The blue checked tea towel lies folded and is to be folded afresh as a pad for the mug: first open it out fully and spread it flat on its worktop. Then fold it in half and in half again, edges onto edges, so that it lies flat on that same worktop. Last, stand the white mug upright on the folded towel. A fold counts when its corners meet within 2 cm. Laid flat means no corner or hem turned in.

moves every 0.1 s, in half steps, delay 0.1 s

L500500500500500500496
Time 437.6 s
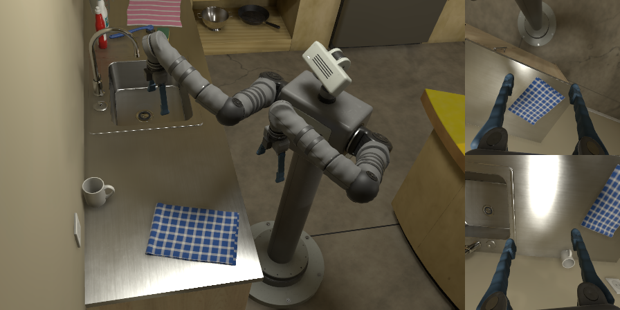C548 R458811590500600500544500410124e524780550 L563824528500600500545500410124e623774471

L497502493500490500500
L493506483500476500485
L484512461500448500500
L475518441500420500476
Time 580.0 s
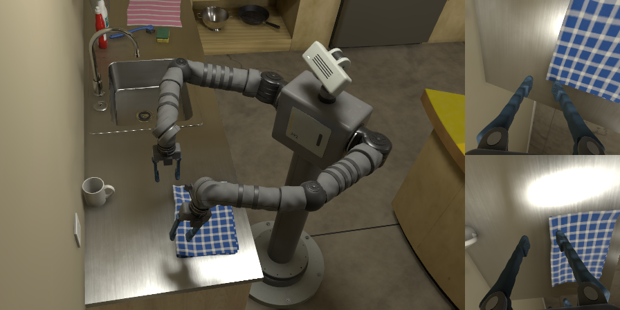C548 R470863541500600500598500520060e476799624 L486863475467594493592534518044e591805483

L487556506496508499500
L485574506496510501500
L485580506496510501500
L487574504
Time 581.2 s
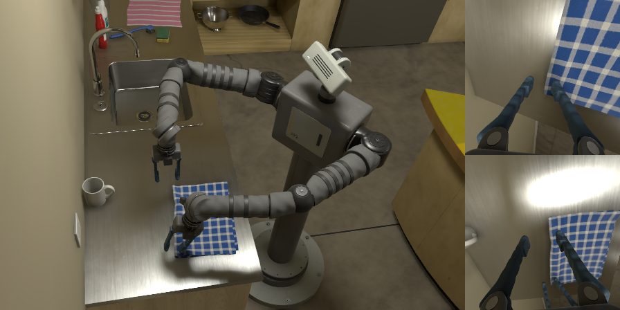C548 R470863541500600500598500520060e476799624 L480884476466594493593534511041e585818490

L494500499
hold
hold
hold
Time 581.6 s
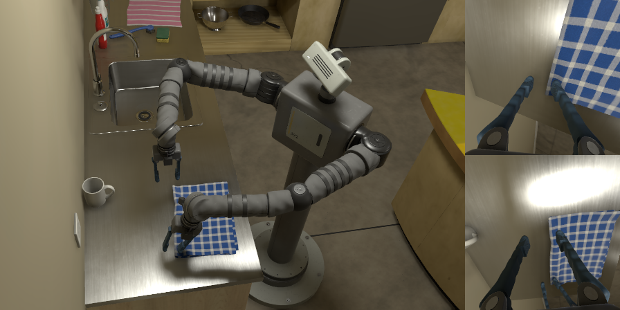C548 R470863541500600500598500520060e476799624 L480884476466594493593534511041e584818491

L498490500
L500476500500502500500
L510460502
L528450504
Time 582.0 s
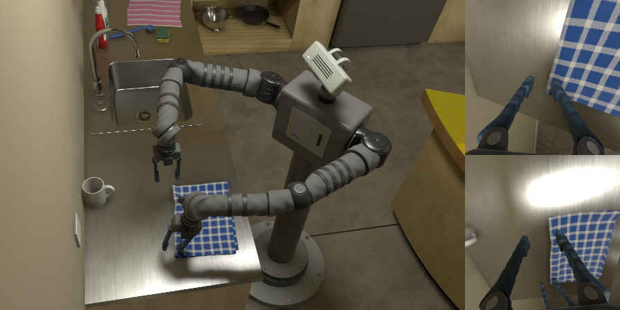C548 R470863541500600500598500520060e476799624 L479882476466594493593534511041e584817492

L562454508
L597466513502500498500
L626478520
L642488522
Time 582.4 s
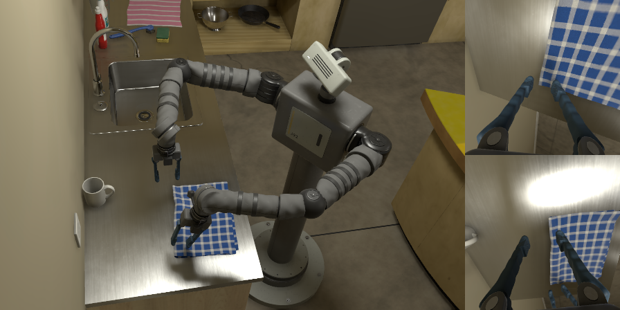C548 R470863541500600500598500520060e476799624 L490875477466594493593535510041e593812481

L648500525e629496411
L650510526e625504425
L648522525e621512438
L640528524
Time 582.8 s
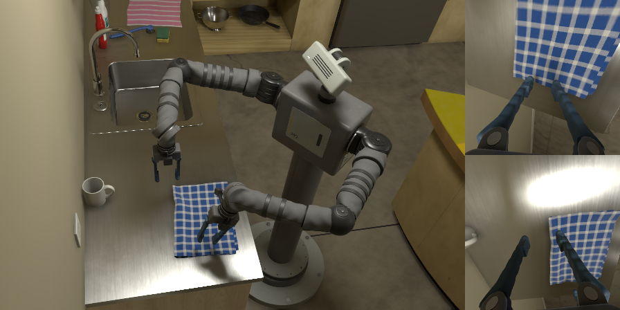C548 R470863541500600500598500520060e476799624 L513874481466594493593535511041e614811465

L617536518
L587538514
L551536508
L524530504
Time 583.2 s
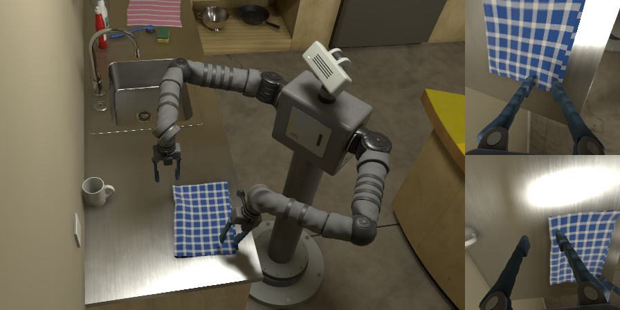C548 R470863541500600500598500520060e476799624 L533881484466594493593535511041e632814457

L508518501
hold
L500504500
hold
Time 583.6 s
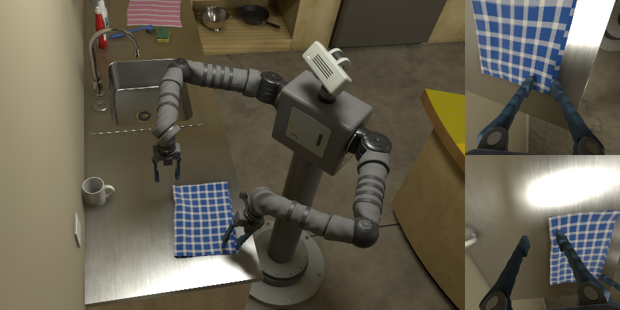C548 R470863541500600500598500520060e476799624 L534883484466594494593534511041e633815457

hold
hold
L500504500
L498508500
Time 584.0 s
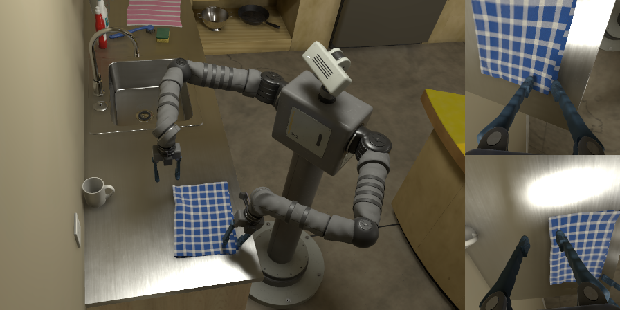C548 R470863541500600500598500520060e476799624 L534883484467594494593534511041e633815457

L496514499
L496516501
L496514501
L498510500
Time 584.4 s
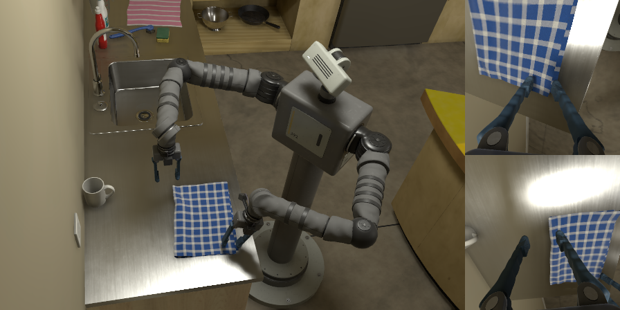C548 R470863541500600500598500520060e476799624 L533885484467594494593534511041e632816457

hold
hold
L498504498
L499504496
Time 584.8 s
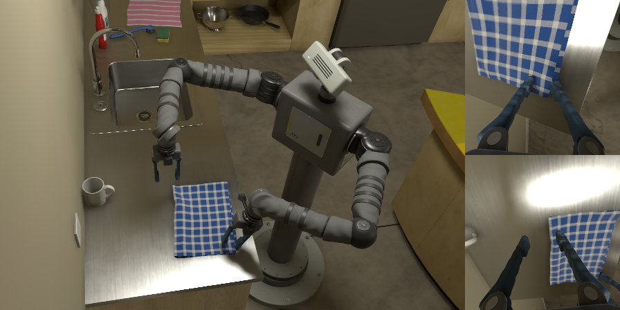C548 R470863541500600500598500520060e476799624 L533886484467594494594534511041e632817457

L495502493
L494502489
L494502487
L494502487
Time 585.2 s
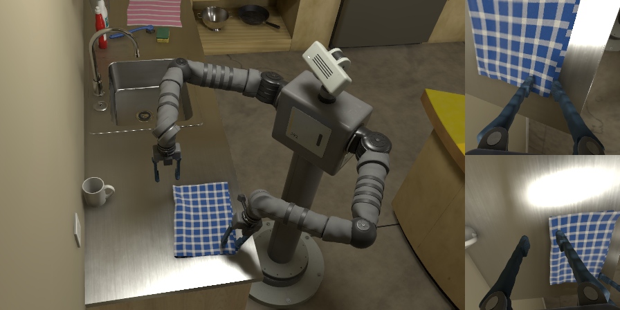C548 R470863541500600500598500520060e476799624 L532886483467594494594534511041e632817458

L494502489498500502500
L495502491
hold
hold
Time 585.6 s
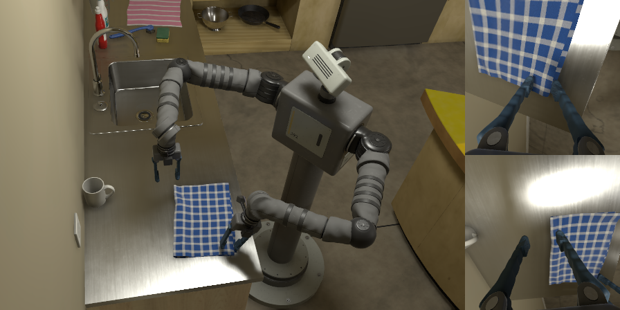C548 R470863541500600500598500520060e476799624 L531886482467594493593534511041e631817458

hold
L498496498
L500490498500498500500
L501482496502488498500
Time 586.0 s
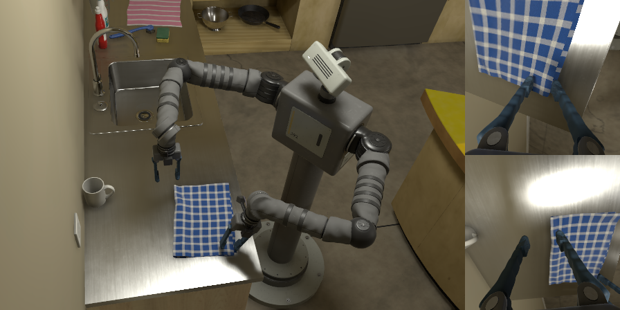C548 R470863541500600500598500520060e476799624 L531885481466594493593534511041e631817458

L505476495507474495500
L509478491512452488500
L512484486517434484500
L515490484521418481500
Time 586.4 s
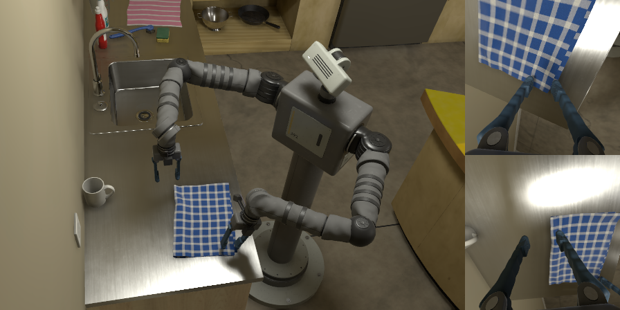C548 R470863541500600500598500520060e476799624 L532882480471595492591530528041e630815458

L517492484523412479503
L518494487524410477500
L516498488522410477500
L514508490520414479500
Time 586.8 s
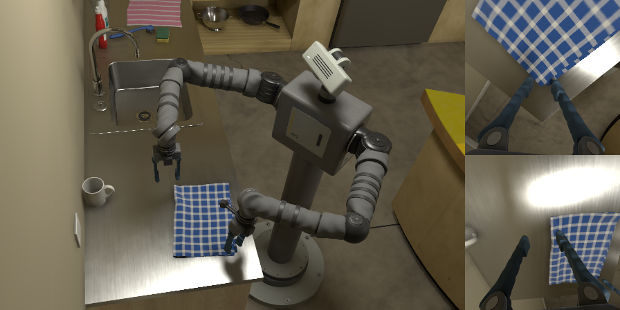C548 R470863541500600500598500520060e476799624 L535881478486599494569513571041e625813460

L511518492515420482500e472520512
L509522495510438485500
L504522499506456491500
L502514500501476494500
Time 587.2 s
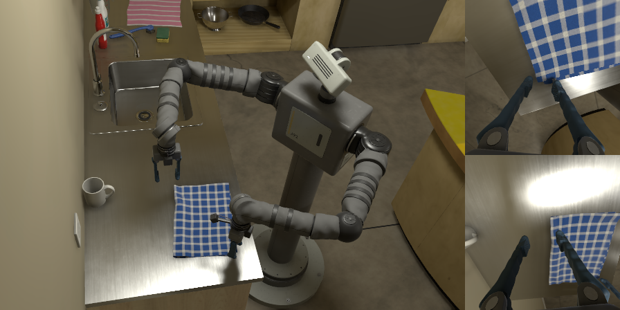C548 R470863541500600500598500520060e476799624 L537883477498600500533501594044e620815462

L500508500
hold
hold
hold
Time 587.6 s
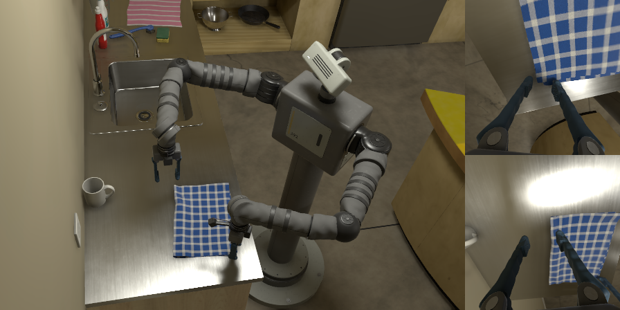C548 R470863541500600500598500520060e476799624 L537885477500600500526500597044e619816462

L502502502
L504506503500500500497
L507512505
L509516506
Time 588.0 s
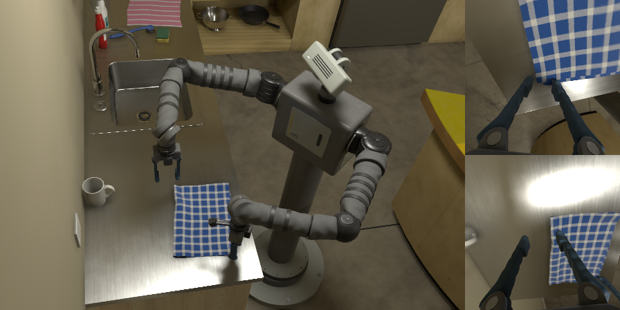C548 R470863541500600500598500520060e476799624 L537885477500600500526500597044e619817462

L507516505
L505514505
L502512502
hold
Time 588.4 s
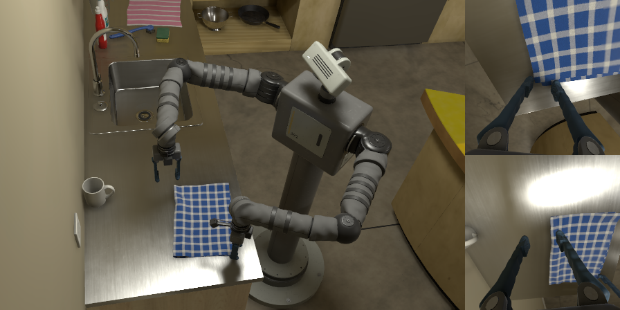C548 R470863541500600500598500520060e476799624 L538888478500600500526500597041e620818462

hold
L500504500
hold
hold
